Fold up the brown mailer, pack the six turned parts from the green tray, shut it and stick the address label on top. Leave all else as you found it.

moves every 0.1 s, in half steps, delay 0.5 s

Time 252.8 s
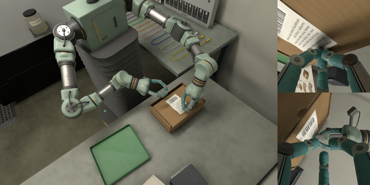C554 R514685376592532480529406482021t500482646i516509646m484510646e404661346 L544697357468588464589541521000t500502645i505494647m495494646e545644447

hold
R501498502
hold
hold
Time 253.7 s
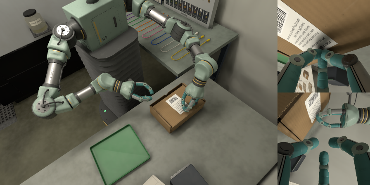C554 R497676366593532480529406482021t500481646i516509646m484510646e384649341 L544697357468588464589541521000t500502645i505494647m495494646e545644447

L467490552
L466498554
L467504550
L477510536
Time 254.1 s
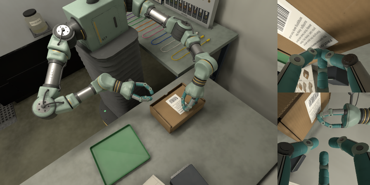C554 R497677366593532480529406482021t500481646i516509646m484510646e384649341 L543696358469588464589541521000t500502645i505494647m495494646e545643448

L485518521
L494520508
L499518504
L499510502
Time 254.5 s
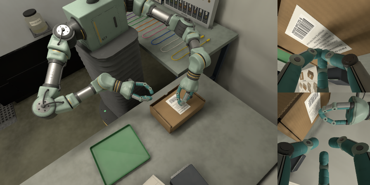C554 R497676366593532480529406482021t500481646i516509646m484510646e384649341 L537695367469588464589540522000t500502645i505494647m495494646e552646459

hold
L499498502
L499488502
L493480512
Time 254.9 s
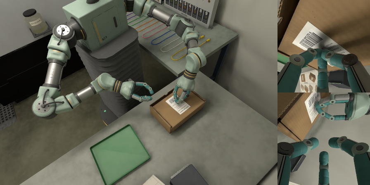C554 R497677366593532480529406482021t500481646i516509646m484510646e384649341 L535698369469588464589540521000t500502645i505494647m495494646e552648461

L487474525
L478480538
L471492544
L477508536
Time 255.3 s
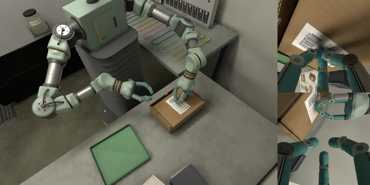C554 R497677366593532480529406482021t500481646i516509646m484510646e384649341 L535698369469588464589541521000t500502645i505494647m495494646e552649461

L486520523
L497522509
L497518503
L499510502
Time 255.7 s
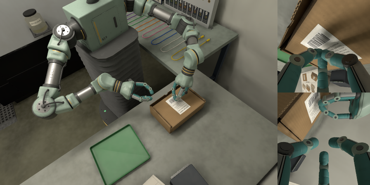C554 R497676366593532480529406482021t500481646i516509646m484510646e384649341 L532695375469588464589540521000t500502645i505494647m495494646e555648466

hold
L499498502
L498490501
L498474501
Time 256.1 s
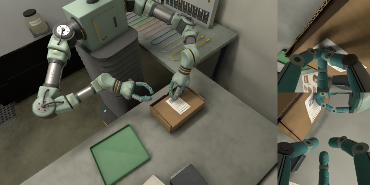C554 R497677366593532480529406482021t500481646i516509646m484510646e384649341 L530698377469588464589541521000t500502645i505494647m495494646e555651469

L498460501
L499456502
L499464504
L499476504
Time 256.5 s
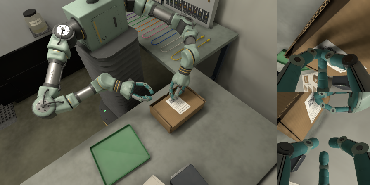C554 R497677366593532480529406482021t500481646i516509646m484510646e384649341 L530698377469588464589541521000t500502645i505494647m495494646e555651469

hold
hold
hold
R496494499t500497500i503502500m497501500 L500488506i462525458m535523461
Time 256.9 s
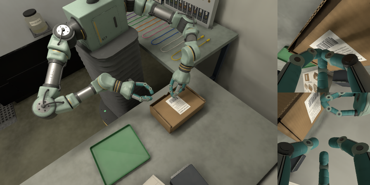C554 R497676366593532480529406482021t500481646i516509646m484510646e384649341 L530692377469588464589540521000t500502645i505494647m495494646e556647468

R493492496t500488500i510506500m490506500 L502476512t500481485i471520471m527518474
R486486489t500481500i517510500m483510500 L506458521t500510498i499504492m499502494
R481482485t500478500i520512500m480512500 L510444534t500535502i528486500m472486501
R477478480 L514434554t500539502i533482501m467482502
R475478478 L514430573t500532502i531482503
